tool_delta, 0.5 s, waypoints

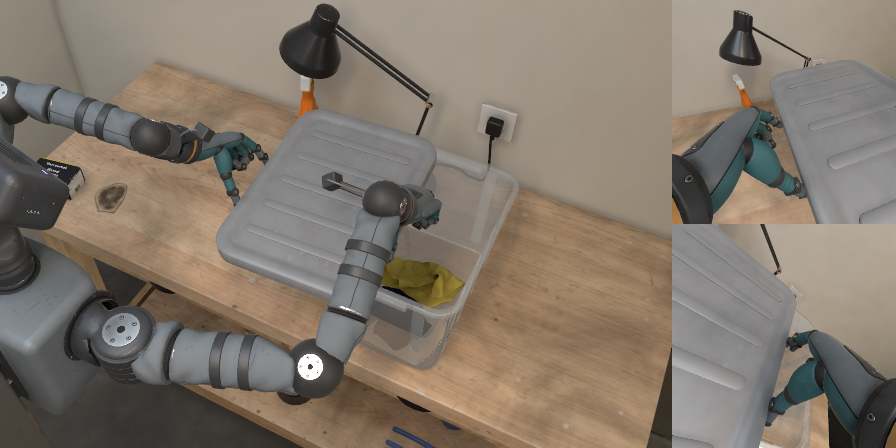R 121 952 813, 5 100 4, 50 -6 86, 96, tips 12 -15 121, 24 105 124, 6 107 125, -10 40 66, -21 39 60. L -154 961 949, 51 84 -19, -41 4 -91, 69, tips 14 13 122, 15 -98 125, 6 -43 75, -10 -40 66, -21 -39 60. Camera 2134, 0 75 66, 100 0 0

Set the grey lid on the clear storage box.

R409499515497499502500t508499499i505495502m500500500r500500500l501500499 L579506571500504506498t511499500i505503501m500500500r499500500l500500500
